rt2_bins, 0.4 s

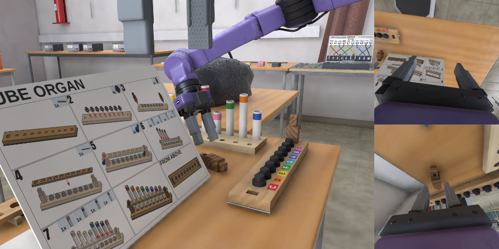R 506 -76 73, -47 17 -87, -33 -94 0, 39. L 302 330 327, 0 0 -100, 0 100 0, 94. Base. Camera 102 604 330, 54 -80 -27, -83 -56 -2

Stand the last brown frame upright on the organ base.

0 127 128 125 128 128 128 150 128 128 128 128 128 128 0 128 128 128
